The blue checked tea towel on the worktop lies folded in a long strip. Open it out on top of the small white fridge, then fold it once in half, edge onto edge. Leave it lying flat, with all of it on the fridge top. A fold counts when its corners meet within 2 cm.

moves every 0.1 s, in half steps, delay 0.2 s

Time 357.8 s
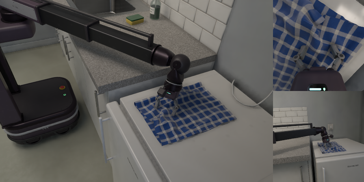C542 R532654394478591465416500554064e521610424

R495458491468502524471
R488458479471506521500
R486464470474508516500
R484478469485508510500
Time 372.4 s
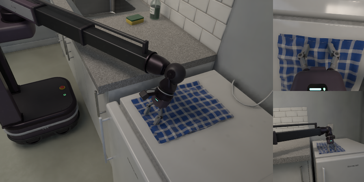C542 R517653384463590476445500583050e515610410

hold
hold
hold
hold
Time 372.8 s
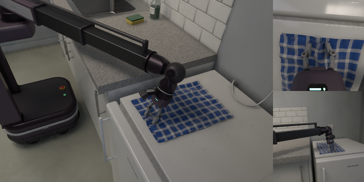C542 R517653384463590475445500583038e515609410

R500504500502500499500
R500504500503500497505
R498506501
R498506504503500497506
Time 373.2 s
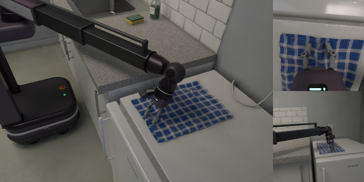C542 R517653384464590476445500583040e515610410

R497506505505500496500
R498506504505500496506
R498506504505500496500
R498506501506500495506
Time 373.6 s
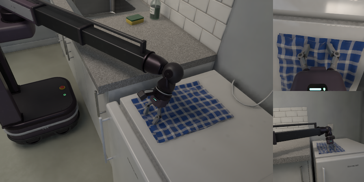C542 R517654385466591477445500584052e513610410

R498506501505500493500
R500506500505500493506
hold
hold
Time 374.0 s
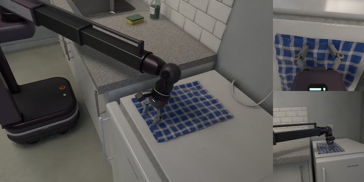C542 R516655386470593480445500584063e511610410

hold
hold
R500494500498500507500
R501490502493500514500
R504482502487500521500
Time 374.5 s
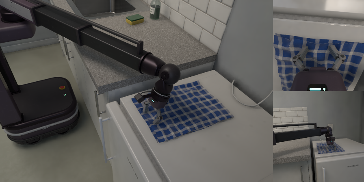C542 R516655385470594481445500584065e510610409

R504474502482498525500
R503468503478496526500
R504468505476494525500
R503472503480492519500
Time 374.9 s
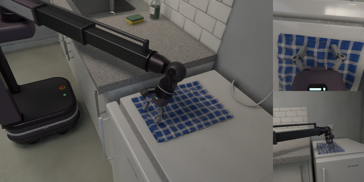C542 R517652386458587473445499583067e517610413

R503480500487492513500
R501488502494494505500
hold
hold
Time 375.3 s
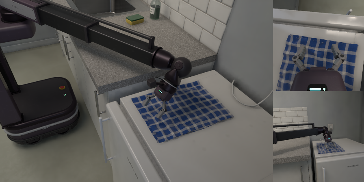C542 R517646386448575459441503580067e521610419

hold
hold
R500496500
R500488500e501490502
R500478500e501480502
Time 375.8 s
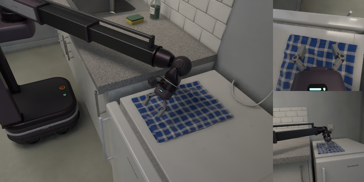C542 R517646386449575458440503580067e521609420

R500470500e501470502
R500462500e501462502
R500454500e501458502
R500446500e504456502
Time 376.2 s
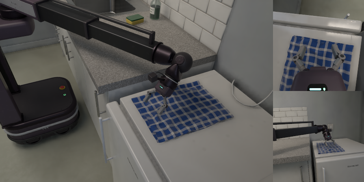C542 R517641386449575458440503580067e521605420

R501440502e507454505
R501442502e505456503
R500444500e501456502
R499446498e500456500
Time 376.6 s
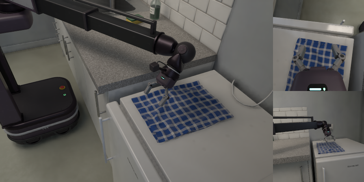C542 R518630387447573457439503580067e522596420

R499448498e500456500
R500446500e501456502
R500444500e501456502
R500444500e501456502
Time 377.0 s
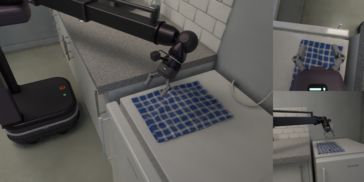C542 R517620386447573457439503580067e522586420

R500444500503500497500e501456502
R500446500e501456502
R500446500e501456502
R500446500e500456500
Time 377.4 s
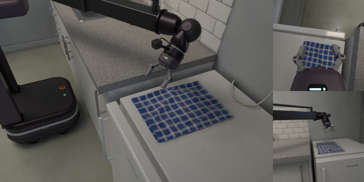C542 R517610386447573457439503580067e522576421

R500446500e500456500
R500448500e500456500
R500446500e501456502
R500448500e500456500
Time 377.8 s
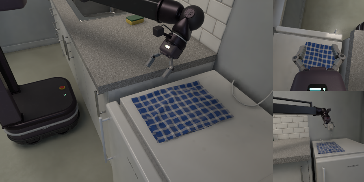C542 R517600386447573457439503580067e522566421

R500448500e500456500
R500448500e500456500
R500448500e501456502
R500446500e501456502
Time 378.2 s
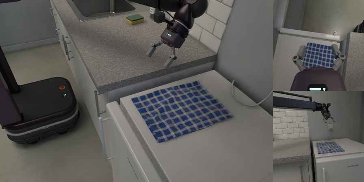C542 R517590386447573457439503580067e522556420

R500448500e501456502
R500450500e500456500
R500456500e497456500
R500464500e496460498
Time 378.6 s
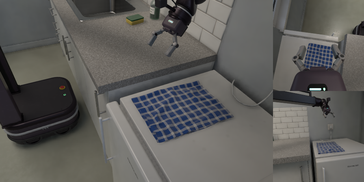C542 R517580386447573457439503580067e522546420

R500476500e497474500
R501488502e500486500
R501496502
hold
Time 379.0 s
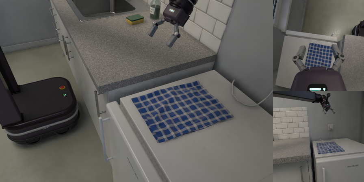C542 R517574386448574458440503580067e522538420

hold
hold
hold
hold
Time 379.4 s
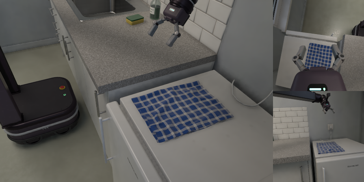C542 R517573386448574458440503580067e522537420

hold
hold
hold
hold
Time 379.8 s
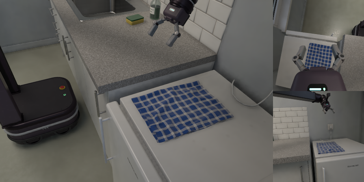C542 R517573386448574458440503580067e522537420

done
